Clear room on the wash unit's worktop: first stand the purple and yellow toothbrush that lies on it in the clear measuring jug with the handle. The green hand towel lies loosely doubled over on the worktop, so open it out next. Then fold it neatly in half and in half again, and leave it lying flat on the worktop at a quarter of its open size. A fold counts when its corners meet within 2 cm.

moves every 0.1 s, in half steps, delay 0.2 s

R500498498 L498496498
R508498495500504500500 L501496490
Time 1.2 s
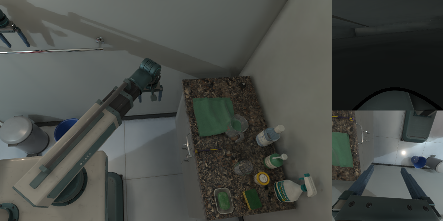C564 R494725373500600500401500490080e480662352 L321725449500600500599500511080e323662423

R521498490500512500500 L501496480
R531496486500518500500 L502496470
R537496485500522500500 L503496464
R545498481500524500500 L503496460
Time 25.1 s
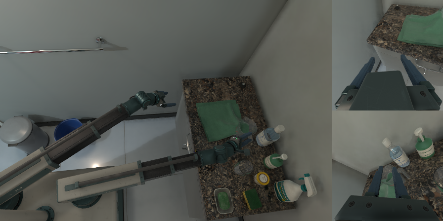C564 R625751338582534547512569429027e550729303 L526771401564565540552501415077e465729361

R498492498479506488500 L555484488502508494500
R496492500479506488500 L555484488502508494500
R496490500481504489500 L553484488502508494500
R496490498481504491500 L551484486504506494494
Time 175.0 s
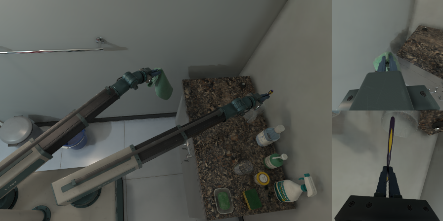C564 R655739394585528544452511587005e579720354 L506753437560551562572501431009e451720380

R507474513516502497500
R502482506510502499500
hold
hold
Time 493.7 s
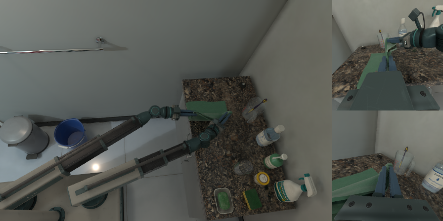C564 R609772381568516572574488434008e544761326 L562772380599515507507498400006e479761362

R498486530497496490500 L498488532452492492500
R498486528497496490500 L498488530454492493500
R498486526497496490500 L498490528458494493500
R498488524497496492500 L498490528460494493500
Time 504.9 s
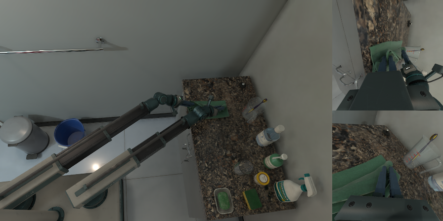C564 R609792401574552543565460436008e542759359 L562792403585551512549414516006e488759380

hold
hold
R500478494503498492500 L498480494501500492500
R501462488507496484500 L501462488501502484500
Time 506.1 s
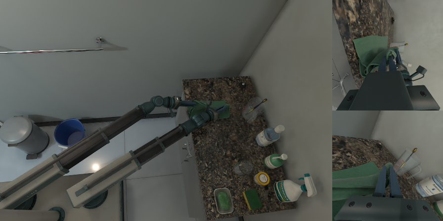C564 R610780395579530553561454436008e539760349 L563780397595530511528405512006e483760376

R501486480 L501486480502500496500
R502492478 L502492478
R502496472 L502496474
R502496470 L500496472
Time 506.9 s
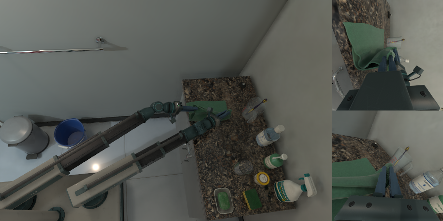C564 R611778385579527554560452436008e539760339 L564777388596526510525404511006e483760367

R502498474498500500500 L500500474500500502500
R502498478 L498500478
R501498482498502502500 L497498482500500502500
R499502486498502502500 L499502488500500502500
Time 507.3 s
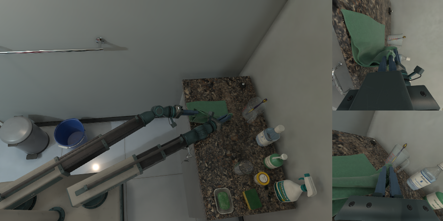C564 R612778379579528554560452436008e540760334 L564778382596527510526404511006e483760362

R499508492496502504500 L501508492500500506500
R500514494494502506500 L499514492497500508500
R500516496492502505500 L499518492497500510500
R500518496490502505500 L498518496499500512500
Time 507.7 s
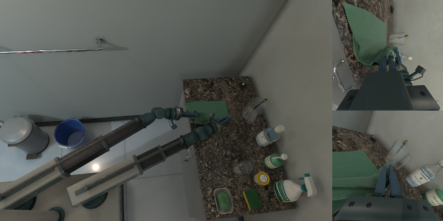C564 R612780377579532553561453437008e540760332 L565780379595531510529405512006e484760359

R500514498490504505500 L498514500499500510500
R500508504492504501500 L496510504500500506500
R497504512492502501500 L495506512500500506500
R497504518492502499500 L495504518
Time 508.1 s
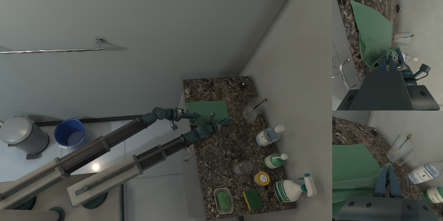C564 R612785377579538549562451439008e541760334 L565784379592537510536408513006e485760359

R496502522492502499500 L496504522500500504500
R494500526494502500500 L494504526500500504500
R494500528492502497500 L494502530
R494500530492502497500 L494500532500498502500
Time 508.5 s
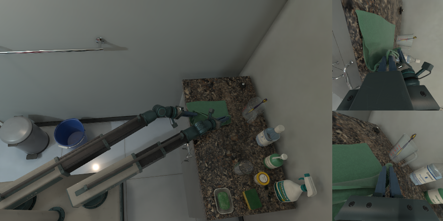C564 R612787381579541545561448441008e540760339 L564786383591541510539409513006e486760362

R494500532492502499500 L496502530500498504500
R494500532494502500500 L496502528
R494500528494502500500 L494502526500498504500
R496502524494502500500 L492504523500498504500
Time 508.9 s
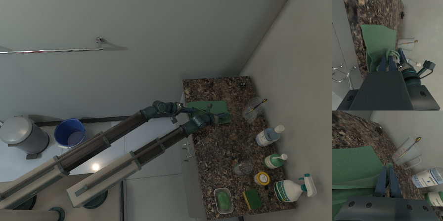C564 R611788388580543542560444443008e540760347 L563787390590543511541410514006e486760368

R498502522494502502500 L495504520500498504500
R496504522494502502500 L497504520500498504500
R497504518494500502500 L497504518500500504500
R497502516494500502500 L495504518500500504500
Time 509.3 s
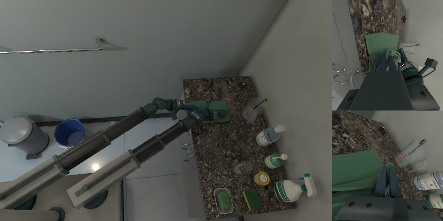C564 R610790394580546538560443444008e539760354 L563789396588545512543411515006e487760373

R495504518494502502500 L497504518500498506500
R495504520494502502500 L497506518500498506500
R497506518494500504500 L497506516500498506500
R497506516494500504500 L497504514500498506500
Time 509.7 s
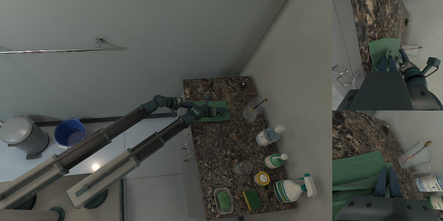C564 R610792398580549535560441446008e540760360 L562791400587548512547413516006e487760377

R495504516494500504500 L497504514500498506500
R495504516496500504500 L497504514500498504500
L497500508500498504500
R498496502498500500500
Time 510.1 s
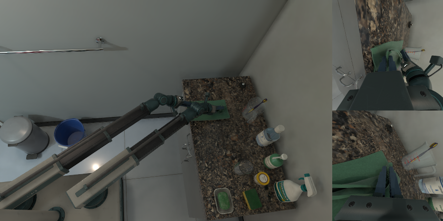C564 R609794402578553533562441448008e540760365 L562793404585552513550415517006e489760380

L498496498
L498496498500500500500
hold
hold
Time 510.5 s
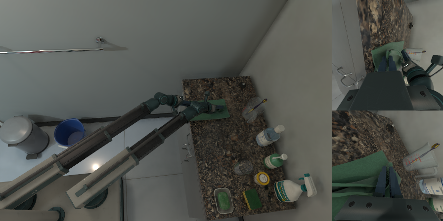C564 R609794403578554532562441449008e540760367 L562794404584553513551415517006e489760380

hold
R500496496
hold
R498494498500500500500
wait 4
R500494498500500500514
R500492498500500498511
R500490500
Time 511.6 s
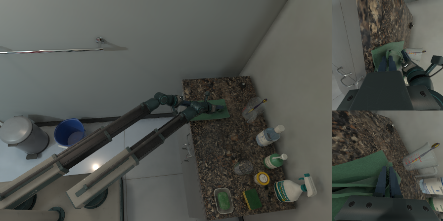C564 R609794403578554532562441448008e540760367 L562794404584553513551415517006e489760380

R500490500500500498519
R500492500
R500492500502500498500
hold
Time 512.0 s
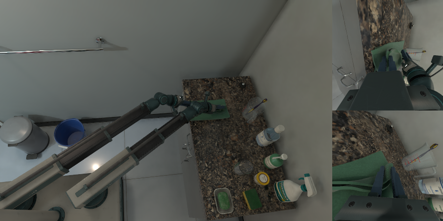C564 R609794403579553532561440448019e540760367 L562794404584553513551415517006e489760380

hold
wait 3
R498494502500498500500
R500494506
R501494510502498500500
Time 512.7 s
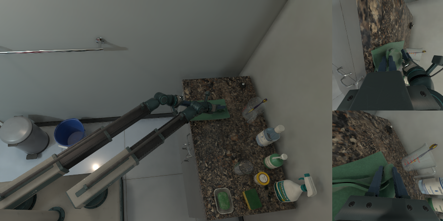C564 R610793404579552533561440448027e540760367 L562794404584553513551415517006e489760380

R501494512502496500500
R501494514502496500500
R501492516502494500500
R501492518500492498500
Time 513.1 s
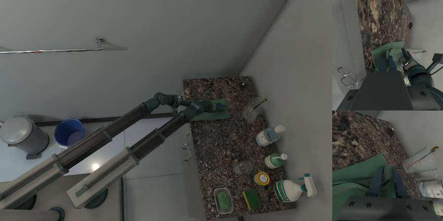C564 R610793406578552535562441449027e541760368 L562794404584553513551415517006e489760380

R503492520500492498500
R504492524502492498500
R504492526502490498500
R502490526500488498500
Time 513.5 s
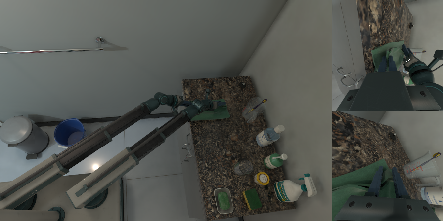C564 R611793411576551539565441452027e543760370 L562794404584553513551415517006e489760380

R502490528500486498500 L498494498
R500488530502486498500
R500486530502486496497
R498486528500486494496
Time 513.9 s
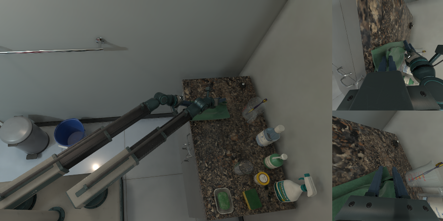C564 R612792418573550547568440458027e546760372 L562794404584553513550415517006e489760380

R498484528499484492508
R496482528497482490500
R496482524497484490500
R496482522499486490500
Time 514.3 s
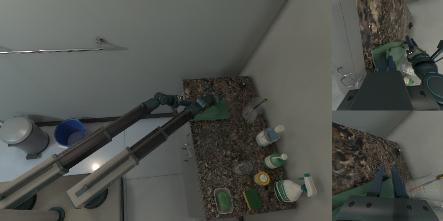C564 R612790424569547555569437466023e548760374 L562794404584553513550415517006e489760380

R495484518499488492500
R495488510
R498492502500498498500
hold
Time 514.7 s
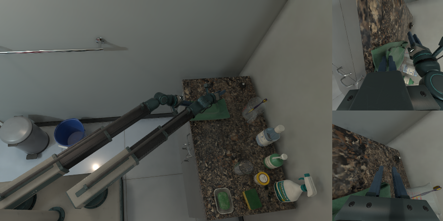C564 R611788429567544560568431474025e550760375 L562794404584553513550415517006e489760380

hold
R494492496506498502503
R488490493510496505495
R485490489512494507500
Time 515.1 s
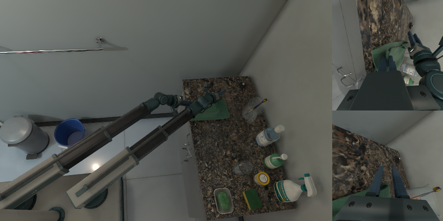C564 R611788429566543561568432474025e550760375 L562794404584553513550415517006e489760380

R483490489511492509489
R481488489513490511500
R479488486515490513486
R477490484515490515500
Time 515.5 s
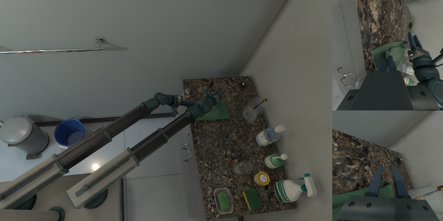C564 R608787427560542568574438472021e550760370 L562794404584553513550415517006e489760380

R475492484513488515497
R473492484513486517500
R471492482512484521500
R468494478512482525500
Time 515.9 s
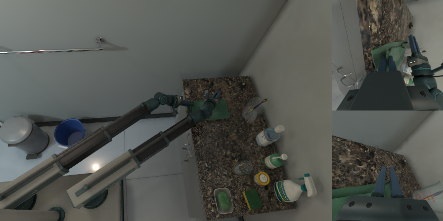C564 R603786424550540577582450473011e551760363 L562794404584553513550415517006e489760380

R464496473512482527496
R464496471508482527500
R466498471506482527500
R472498474504482524500
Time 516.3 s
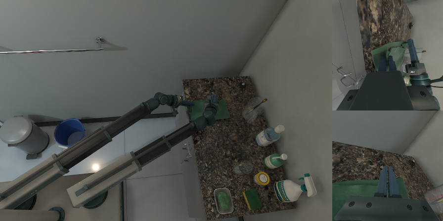C564 R596786420531541586593469481003e554760354 L562794404584553513550415517006e489760380

R476498478502484522495
R481498483501486518500
R485500487499488516500
R489502487497490512500
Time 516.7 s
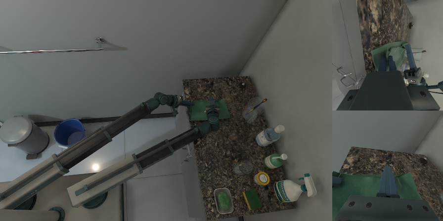C564 R590787415513542590599487492000e559760347 L562794404584553513550415517006e489760380

R491504489495492510500
R493506491495494510500
R495506492495496508500
R496504494496496506500
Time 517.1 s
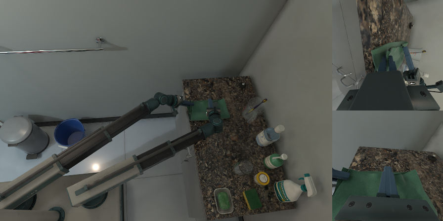C564 R588789412503545589600496499000e563760345 L562794404584553513550415517006e489760380

R496502496496496504500
R498500498
hold
hold
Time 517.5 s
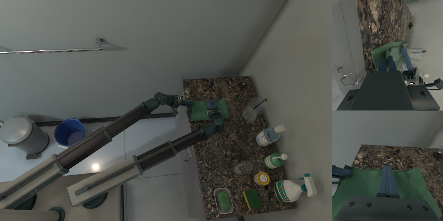C564 R588791411498548588600500502000e566760345 L562794404584553513550415517006e489760380

R498498496498500500500
R498502496496500500500 L496496500
R498504494494500500500
R498506496494500500500 L494496500
R500506496494500500500 L494494500
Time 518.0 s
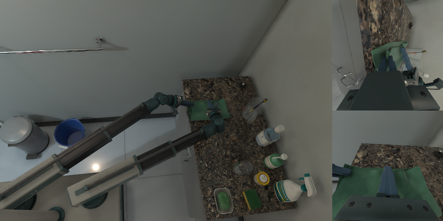C564 R588792411498549587600500502000e566760345 L562794404584553513550415517006e489760380

R500506496494500500500
R498504496494500500500 L496496500
R498504496 L496496502
R500500496496500500500 L496494502
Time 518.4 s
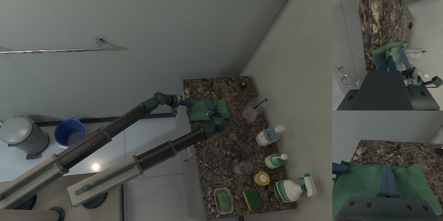C564 R588794410498553585600500502000e566760346 L561794405584553513550415517006e488760381

R502498498 L496494500
R510496501
R518496501
R526494502
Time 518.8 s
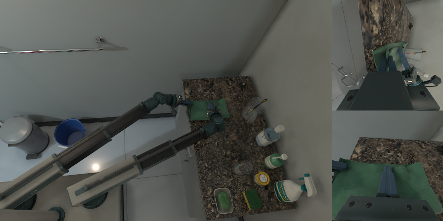C564 R588795410498556583600500502000e566760346 L561794405584553513550415517006e488760381

R530494504
R532494504
R532494504
R530494504
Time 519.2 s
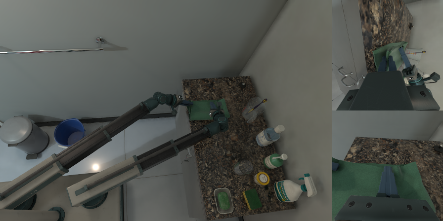C564 R594796411498556583600500502000e572760347 L560794405584553513551415517006e488760381

R528494504
R528494504
R528494506
R526494506
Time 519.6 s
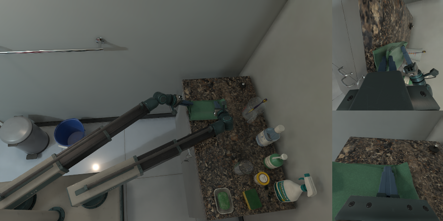C564 R601796412498556583600500502000e579760349 L560794405584553513551415517006e488760381

R524494506
R522494504
R520494503
R518494503
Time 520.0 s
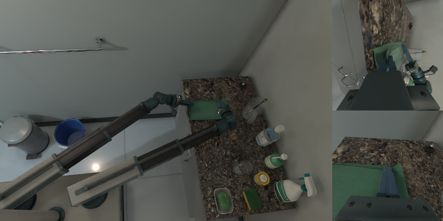C564 R606796414498556583600500502000e584760351 L561794405584553513550415517006e488760381

R516494501
R512494501
R510494501
R510494501
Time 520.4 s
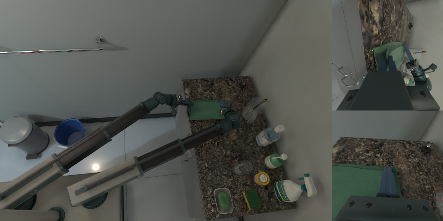C564 R611796415498556583600500502000e589760351 L561794405584553513550415517006e488760381

R508494499
R506494500
R504494500
R502494500
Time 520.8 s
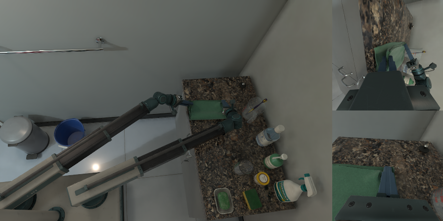C564 R613796415498556583600500502000e591760352 L560794405584553513551415517006e488760381

hold
hold
R498488500504500500500
R498482500506500500500
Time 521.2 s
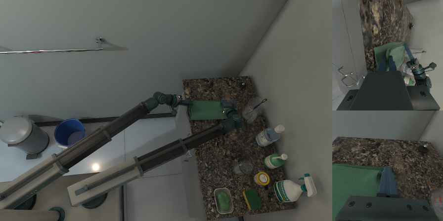C564 R614796415498556583600500502000e592760352 L560794405584553513551415517006e488760381

R498480498508500499500
R498478496508500499500
R498478496510500501500
R498478494508500501500
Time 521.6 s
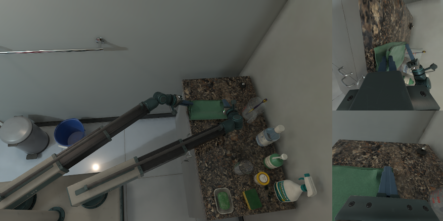C564 R614793415499552585600500502000e592760351 L560794405584553513551415517006e488760381

R490480493508500501500
R481482491506500500500
R467484488506500498500
R457486485
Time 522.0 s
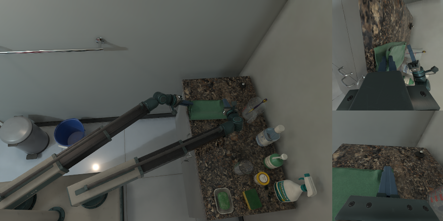C564 R613790414498547588600500502000e591760349 L560794405584553513551415517006e488760381

R455490487
R459492487
R463494487502498500500
R463494487
